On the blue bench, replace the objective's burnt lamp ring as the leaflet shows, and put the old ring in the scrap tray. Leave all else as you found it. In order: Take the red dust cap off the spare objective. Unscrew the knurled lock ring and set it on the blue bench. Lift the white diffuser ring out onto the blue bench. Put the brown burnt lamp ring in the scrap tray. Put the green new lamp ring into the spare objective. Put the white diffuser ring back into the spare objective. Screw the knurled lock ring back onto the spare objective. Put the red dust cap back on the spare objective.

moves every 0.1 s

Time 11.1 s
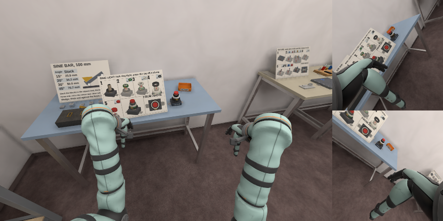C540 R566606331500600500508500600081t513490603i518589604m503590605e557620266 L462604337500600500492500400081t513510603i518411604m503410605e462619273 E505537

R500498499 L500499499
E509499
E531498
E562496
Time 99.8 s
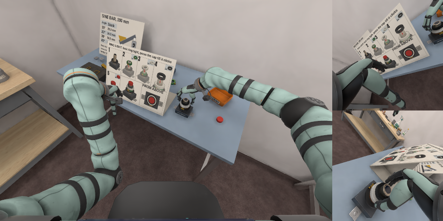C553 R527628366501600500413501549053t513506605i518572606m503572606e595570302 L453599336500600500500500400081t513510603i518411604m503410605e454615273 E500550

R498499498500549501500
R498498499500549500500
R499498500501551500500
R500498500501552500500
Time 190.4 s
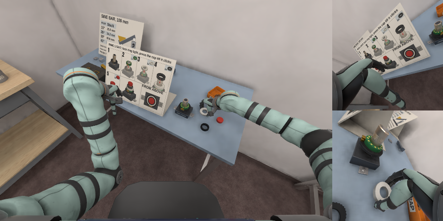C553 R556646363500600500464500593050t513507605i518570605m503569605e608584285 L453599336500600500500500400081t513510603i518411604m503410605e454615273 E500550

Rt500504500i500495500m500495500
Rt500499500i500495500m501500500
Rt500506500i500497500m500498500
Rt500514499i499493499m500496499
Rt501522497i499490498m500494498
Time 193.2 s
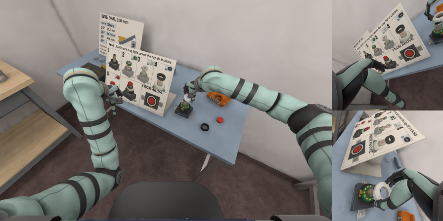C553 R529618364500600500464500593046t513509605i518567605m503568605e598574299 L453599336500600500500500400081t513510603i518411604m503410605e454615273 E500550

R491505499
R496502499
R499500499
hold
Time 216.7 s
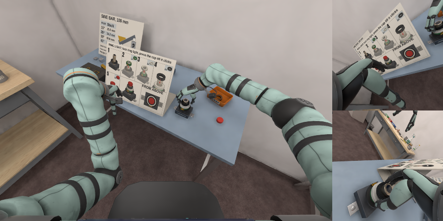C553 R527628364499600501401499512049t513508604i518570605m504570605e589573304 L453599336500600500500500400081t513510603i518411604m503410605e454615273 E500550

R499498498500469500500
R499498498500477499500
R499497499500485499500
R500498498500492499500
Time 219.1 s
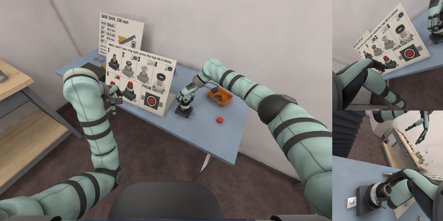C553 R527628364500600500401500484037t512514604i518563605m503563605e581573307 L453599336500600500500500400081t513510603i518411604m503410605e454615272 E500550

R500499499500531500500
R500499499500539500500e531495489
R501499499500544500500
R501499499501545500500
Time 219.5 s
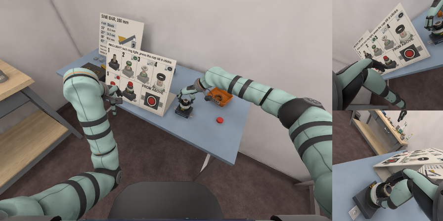C553 R527628364500600500405501532036t512514604i519563605m503563605e594571302 L453599336500600500500500400081t513510603i518411604m503410605e454615273 E500550

R500499498501546500500
R500499498500547501500
R500499499500548501500
R500499499500548500500t504520496
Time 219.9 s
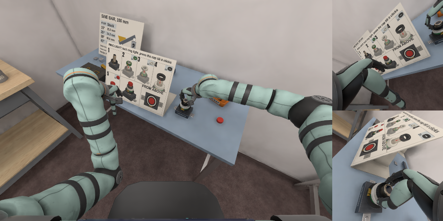C553 R527628364499600499458500591036t512515604i519564605m503564605e597569301 L453599336500600500500500400081t513510603i518411604m503410605e454615272 E500550

R500500499501548499500
R500500499500548499500
R500499499500546499500
R500499499500543499500
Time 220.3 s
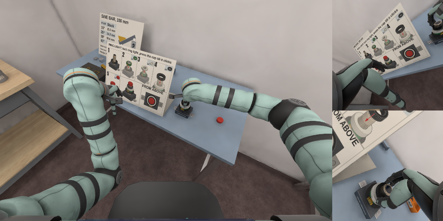C553 R527628365499600500528500596036t514514604i519564605m503563605e586575305 L453599336500600500500500400081t513510603i518411604m503410605e454615273 E500550

R500499499500539498500
R500499499500533498500
R500499499500526499500
R500499499500518499500
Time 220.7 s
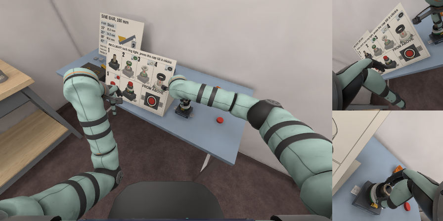C553 R527628365499600501571500570036t513514604i518563605m503563605e574578307 L453599336500600500500500400081t513510603i518411604m503410605e454615273 E500550

R500499499499512499500
hold
hold
hold
Rt501511499i499493499m500497500
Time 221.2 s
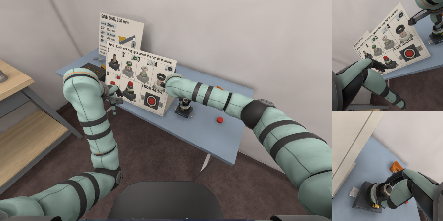C553 R527628365500600500578500562036t513514604i518563605m503563605e570578307 L453599336500600500500500400081t513510603i518411604m503410605e454615273 E500550

Rt499500500i500499500m500499500
Rt500499500i500501500m500501500
Rt500499500i500502500m500502500
Rt500498500i500502500m500502500
Rt500498500i500503500m500503500
Rt500496500i500505500m500505500
Rt500497500i500504500
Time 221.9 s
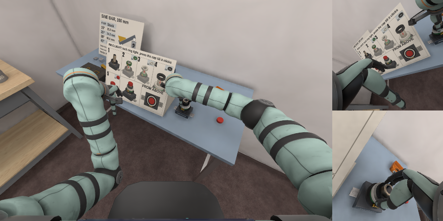C553 R527629365500600500578500562045t513510604i518568605m503567605e570578307 L453599336500600500500500400081t513510603i518411604m503410605e454615273 E500550

hold
hold
Ri499500500
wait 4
R501499499501501500500
hold
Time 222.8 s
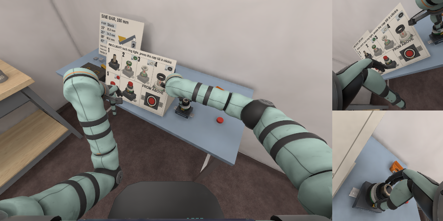C553 R527629365500600500578500562049t513508604i517570605m503570605e570578307 L453599336500600500500500400081t513510603i518411604m503410605e454615273 E500550

R501498499500500500500
R500498499
hold
R500498499500499500500
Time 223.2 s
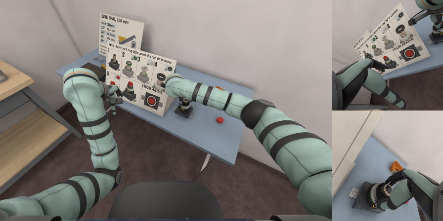C553 R527629365500600500578500562049t513508604i517570605m503570605e570578307 L453599336500600500500500400081t513510603i518411604m503410605e454615273 E500550

R500498499500491500500
R500499498500482500500
R500499498500471500500e525495497
R501498499500461500500
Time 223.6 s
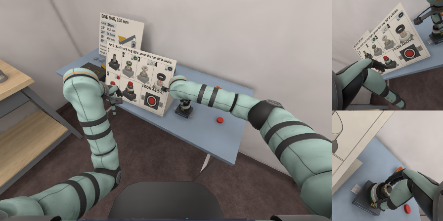C553 R527629365500600500565500576049t513508604i517570605m503570605e577577306 L453599336500600500500500400081t513510603i518411604m503410605e454615272 E500550

R501498499500454500500
R500498498500450501500
R500498498500448501500e534486490
R500498499500448501500
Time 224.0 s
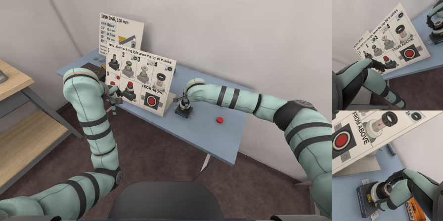C553 R527629365501600500499500600049t513508604i517570605m503570605e592573302 L453599336500600500500500400081t513510603i518411604m503410605e454615273 E500550

R500498499499449501500
R500498499499450501500
R500498500500451501500
R500497501500452501500
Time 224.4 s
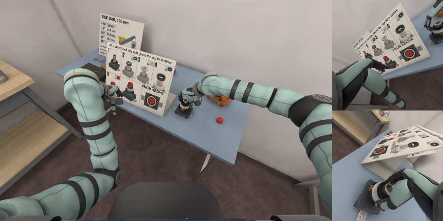C552 R527629364502600500429502570049t513508604i517570605m503570605e597568302 L453599336500600500500500400081t513510603i518411604m503410605e453615273 E500550

R500496500500454502500
R499497498500456502500
R498498498500461501500
R498498498500467500500
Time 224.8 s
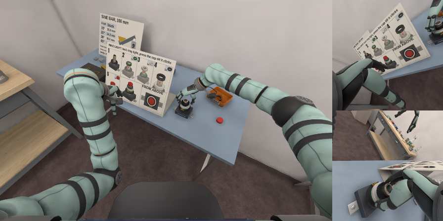C553 R527629364500600501400499502049t513508604i517570605m503570605e587572305 L453599336500600500500500400081t513510603i518411604m503410605e453615272 E500550

R499498499500475500500
R500498499500483500500
R499497498500491499500
R500498498
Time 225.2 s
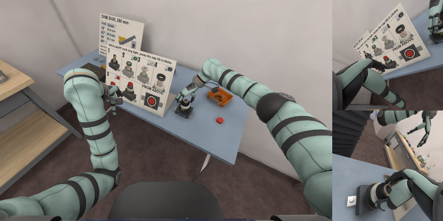C553 R527629364499600501403499474049t513508604i517570605m503570605e579572308 L453600336500600500500500400081t513510603i518411604m503410605e454615272 E500550

hold
hold
Rt500502500i500498500m501499500
Rt500505500i500495500m501495500
hold
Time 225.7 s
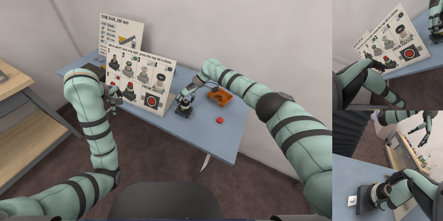C553 R527629364500600500403500474047t513509605i517568605m504569605e578572308 L453599336500600500500500400081t513510603i518411604m503410605e454615272 E500550

Rt500505500i500495500m500495500
Rt500504500i500495500m500495500
Rt499500500i501500500m500501500
Rt500506500i500496500m500499500
Rt501514498i500492499m500496499
Rt502521495i499487497m500493498
hold
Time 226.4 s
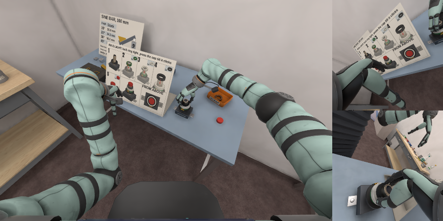C553 R527629364500600500403500474038t513514605i518565605m504565605e578572308 L453600336500600500500500400081t513510603i518411604m503410605e454615272 E500550

Rt501520495i500485497m500491498
Ri500485497
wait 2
R500498499500505500500
R499498499500512500500
R500498498500522500500
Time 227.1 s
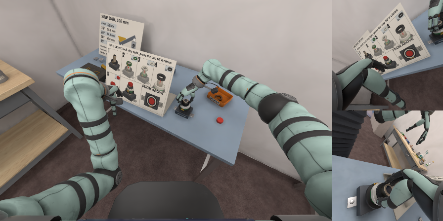C553 R527629364500600500401500483036t513514604i518563605m503563605e581572307 L453599336500600500500500400081t513510603i518411604m503410605e454615272 E500550

R500498499500530500500
R500499499500537500500e530494490
R500499499500543500500t503521495m500493498
R500498499501545500500
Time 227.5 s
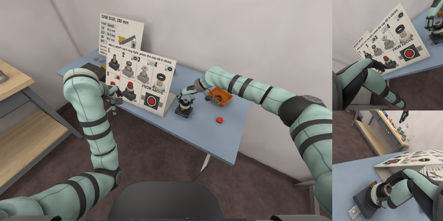C553 R526629364501600500407501538036t512515604i518564605m503563605e594569303 L453599336500600500500500400081t513510603i518411604m503410605e454615273 E500550

R501499499501545500500
R500499498500545501500
R500499498500546501500
R500499499500548500500
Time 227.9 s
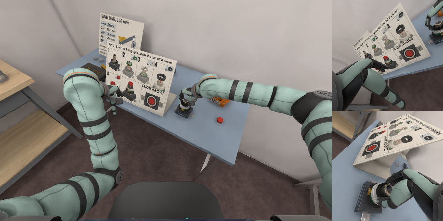C553 R527629364500600500445500584036t512515604i518564605m503564605e597566302 L453599336500600500500500400081t513510603i518411604m503410605e454615272 E500550

R501498499501548499500
R501498499501548499500
R500499499501547499500
R500499499500544499500
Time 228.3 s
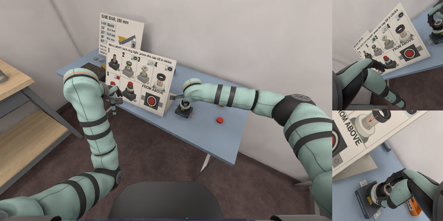C553 R527629365499600500523500597036t514515604i519564605m503563605e587572305 L453599336500600500500500400081t513510603i518411604m503410605e454615272 E500550

R501499499500540499500
R501499499500535499500
R500498499500529499500
R501498499500521499500e479498505
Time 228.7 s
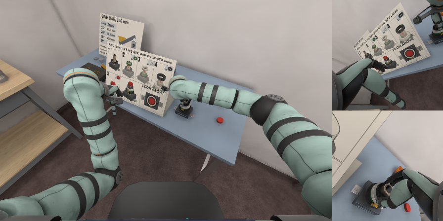C553 R527629365499600500570500571036t514515604i519564605m503563605e574574308 L453599336500600500500500400081t513510603i518411604m503410605e454615273 E500550

R501499499500513499500
R501499498500507499500
hold
hold
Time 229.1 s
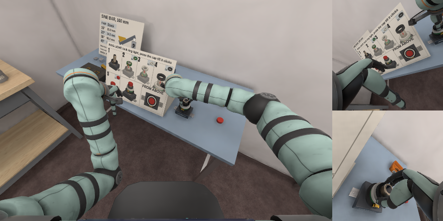C553 R527629365500600500579500562036t514515604i519564605m503563605e571574309 L453599336500600500500500400081t513510603i518411604m503410605e454615272 E500550

Rt501519496i498487497m501494499
Rt500509499i499494499m501497500
Rt500499500i501500500m500501500
Rt500499500i501501500
Rt500498500i500502500m499502500
Rt500498500i500502500m500502500
R500498499t500496500i500504500m500504500
Rt499496500i499505500m500505500
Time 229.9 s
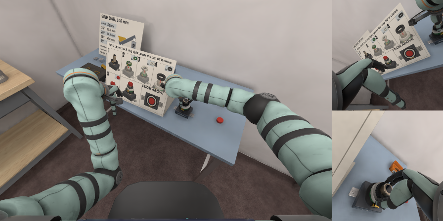C553 R527629364501600500579500562043t514511604i519567605m503566605e570574309 L453599336500600500500500400081t513510603i518411604m503410605e454615273 E500550

Ri499503500m500504500
hold
hold
hold
R500499499500492500500
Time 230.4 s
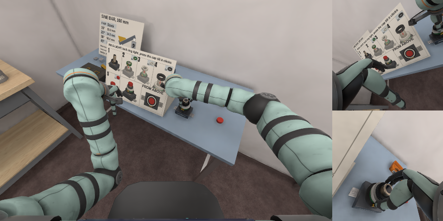C553 R527629365501600500579500562049t513508604i518570605m503570605e570574309 L453599336500600500500500400081t513510603i518411604m503410605e454615272 E500550

R500499499500482500500
R500498499500470500500
R500498499500461501500
R500498499500454501500
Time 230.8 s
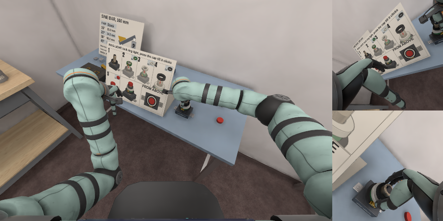C553 R527629365501600500546500589049t513508604i518570605m503570605e581573307 L453599336500600500500500400081t513510603i518411604m503410605e454615272 E500550

R500498499500450501500e537489490
R500498499500448501500
R501498499500448501500
R501498498500450501500
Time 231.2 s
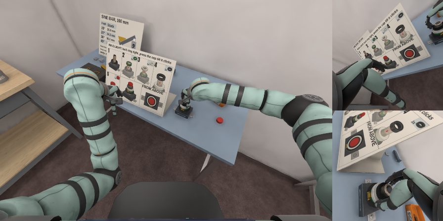C553 R527629365501600500470500595049t513508604i518570605m503570605e595569303 L453599336500600500500500400081t513510603i518411604m503410605e453615273 E500550

R500498498500451501500
R500497500500453501500
R500497501500454501500
R499497500500454501500
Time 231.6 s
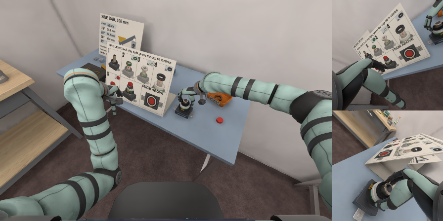C553 R527629364501600500414501551049t513508604i518570605m503570605e596566303 L453599336500600500500500400081t513510603i518411604m503410605e453615273 E500550

R498497499500456501500
R498497499499460501500
R498497498499466501500
R498498498500474500500
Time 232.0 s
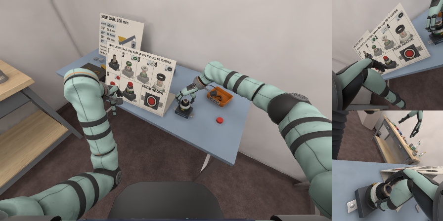C553 R527628364499600500400499492049t513508604i518570605m503570605e584571306 L453599336500600500500500400081t513510603i518411604m503410605e453615272 E500550

R499498499500482499500
R500498498500489499500
hold
hold
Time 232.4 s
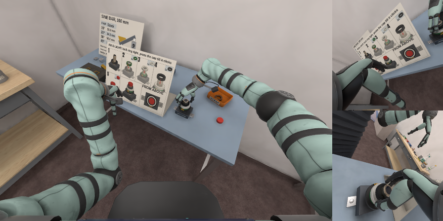C553 R527628364499600500404499474049t513508604i518570605m503570605e578571308 L453599336500600500500500400081t513510603i518411604m503410605e454615272 E500550

Rt500502500i500499500
Rt500506500i500495500m500495500
hold
Rt500505500i500495500
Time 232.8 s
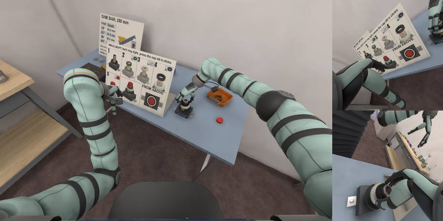C553 R526628364500600500403500474044t513511604i518568605m503568605e578571308 L453599336500600500500500400081t513510603i518411604m503410605e454615272 E500550

Rt500499500i500495500m500495500
Ri500495500m500495500
Ri500501500
Rt500507500i500498500m501500500
Rt501516498i499493499m501498499
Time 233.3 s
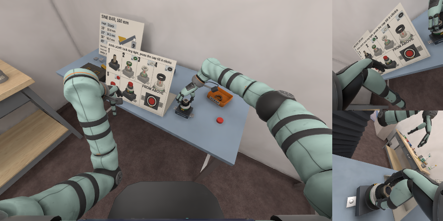C553 R526628364500600500403500474040t513511605i518564605m503563605e578571309 L453599336500600500500500400081t513510603i518411604m503410605e454615272 E500550

Rt501517498i499491499
Rt500512498i500493499
Rt501513498i500491499m500495499
hold
Ri499491498
Rt501514497
Rt501515497i499491498
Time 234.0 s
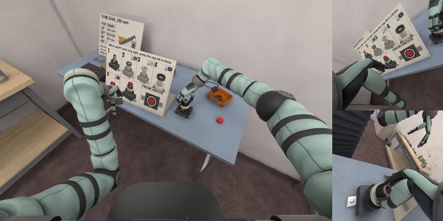C553 R526628364500600500403500474037t513514605i518563605m503564605e578571308 L453599336500600500500500400081t513510603i518411604m503410605e454615272 E500550

R500499499500504500500
R499499499500511500500t501516497i500490498
R499498499500520500500
R500499499500528500500t501517497
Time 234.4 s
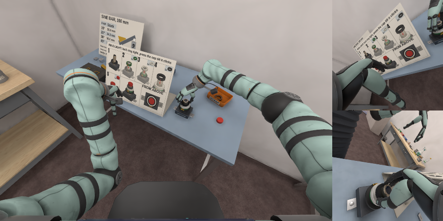C553 R526628364500600500400500491037t513514604i518563605m503564605e583571307 L453599336500600500500500400081t513510603i518411604m503410605e454615272 E500550

R500499500501535500500i499490498m500495499e530493491
R500499500501541500500t502519496i499489498m500494498
R500499499500543500500t502520496i499488498
R500499499500543501500
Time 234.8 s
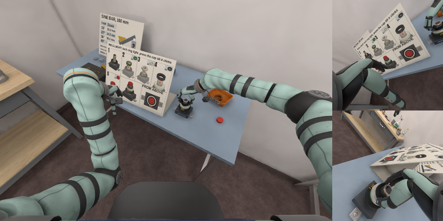C553 R526628365501600500409501541037t513514604i519563605m503564605e595565304 L453599336500600500500500400081t513510603i518411604m503410605e454615273 E500550

R500499499500543500500
R500499498500544500500
R500499499501547500500
R500499499501548500500
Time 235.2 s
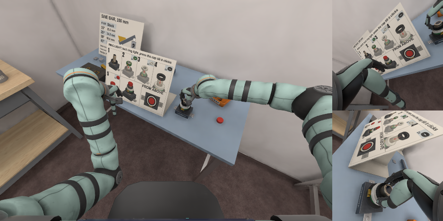C553 R526628364500600500463500593036t513515604i519564605m503564605e595563304 L453599336500600500500500400081t513510603i518411604m503410605e454615272 E500550

R500499499500547499500
R500499500500546499500
R500499500500544499500
R500499499500541498500
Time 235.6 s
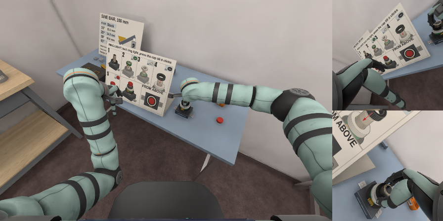C553 R526628365498600500524501597036t513515604i519564605m503564605e585568307 L453599336500600500500500400081t513510603i518411604m503410605e454615273 E500550

R500498499500536498500
R500498499500530498500e471500507
R500498499500523499500
R500498498499516499500
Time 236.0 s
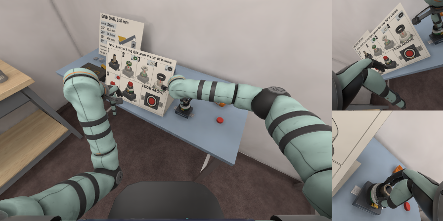C553 R527628365499600501571500571036t513515604i519564605m503564605e574569310 L453599336500600500500500400081t513510603i518411604m503410605e454615272 E500550

R500498498499509499500
Rt503518496i498486497
hold
hold
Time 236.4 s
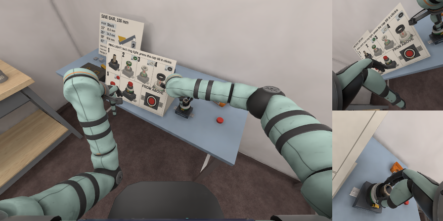C553 R527628365500600500576500565036t514515604i519564605m503564605e571569310 L453599336500600500500500400081t513510603i518411604m503410605e454615272 E500550

Rt501510498i499492498m500496499
Rt499501500i500499500m500499500
Rt499499500i501501500m500501500
Rt499498500i501501500m500502500
Rt500498500i500502500m500502500
Rt500497500i500502500m500502500
Rt500495500i499505500m501505500
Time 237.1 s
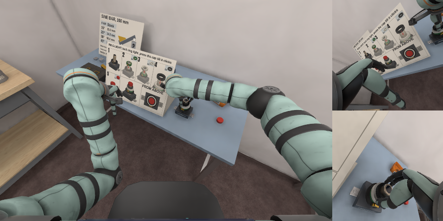C553 R527628365500600500576500565042t513513605i519567605m503567605e571569311 L453599336500600500500500400081t513510603i518411604m503410605e454615272 E500550

Ri499504500
Ri499502500m501502500
hold
hold
Rt499500500
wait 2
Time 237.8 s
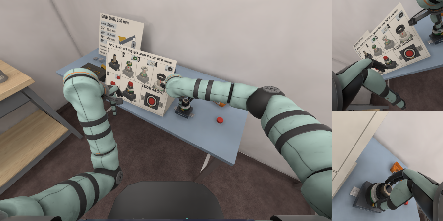C553 R527628365500600500576500565050t513508605i518571606m504570605e571569311 L453599336500600500500500400081t513510603i518411604m503410605e454615273 E500550

R500499499500492500500
R500499499500482500500
R501498499500471500500
R501498499500462500500
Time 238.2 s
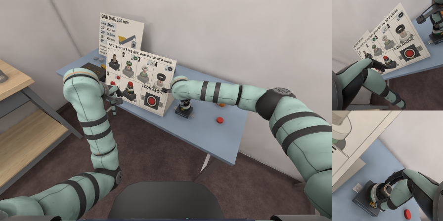C553 R527628365501600500550500587050t512508605i518571606m504570605e578569309 L453599336500600500500500400081t513510603i518411604m503410605e454615272 E500550

R500498498500455501500e536494491
R500498498500450501500
R500498499500449501500
R500499499500449501500
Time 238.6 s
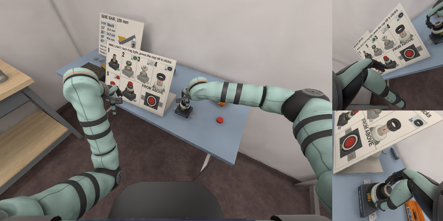C553 R526628364501600499478501597050t512508605i518571606m504570605e592566305 L453599336500600500500500400081t513510603i518411604m503410605e454615273 E500550

R501499498500451501500e517486495
R501499499500454501500
R501498500500455501500
R500497501500456501500
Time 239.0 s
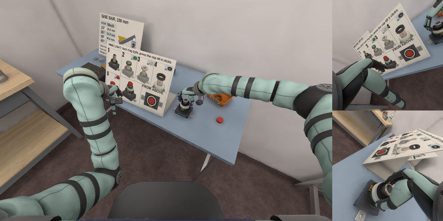C553 R527628364502600500419501559050t512508605i518571606m504570605e597561304 L453599336500600500500500400081t513510603i518411604m503410605e454615273 E500550

R499497501500457501500
R499498499499457501500
R499498498500459501500
R499498498500465501500
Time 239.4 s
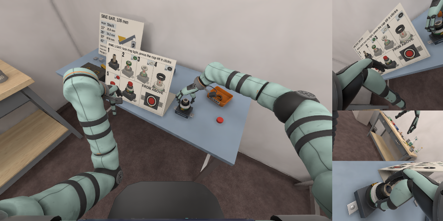C553 R527628364500600500400500507050t512508605i518571606m504570605e588568306 L453599336500600500500500400081t513510603i518411604m503410605e454615273 E500550

R499498498500473500500
R499498499500481499500
R500498499500488499500
R500499498500494500500
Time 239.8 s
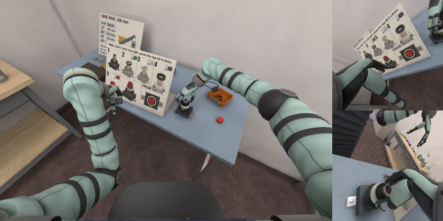C553 R527628364499600500403499475050t512508605i518571606m504570605e579570308 L453599336500600500500500400081t513510603i518411604m503410605e454615272 E500550

hold
hold
Rt500502500i500498500m500498500
Rt500505500i500495500m500495500
hold
